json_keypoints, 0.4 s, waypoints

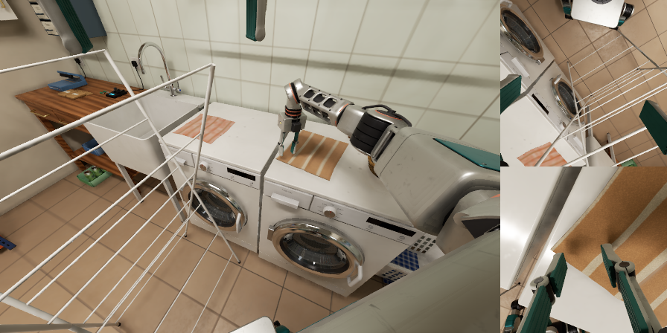R 708 -430 49, -1 0 -100, -7 -100 0, 47. L 341 -39 539, 0 0 -100, 0 100 0, 144. Camera 119 -29 574, 70 -26 -67, -35 -94 0
{"right": {"points": [709.2, -429.4, 169.4, 710.8, -396.0, 49.3, 706.0, -463.2, 49.4]}, "left": {"points": [341.1, -39.0, 659.2, 340.8, 42.7, 539.0, 341.3, -121.3, 539.4]}}

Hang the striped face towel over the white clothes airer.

{"right": {"points": [708.5, -429.4, 140.2, 710.8, -396.0, 20.1, 705.5, -463.3, 20.3]}, "left": {"points": [340.8, -38.9, 659.3, 340.6, 42.8, 539.1, 341.0, -121.2, 539.5]}}
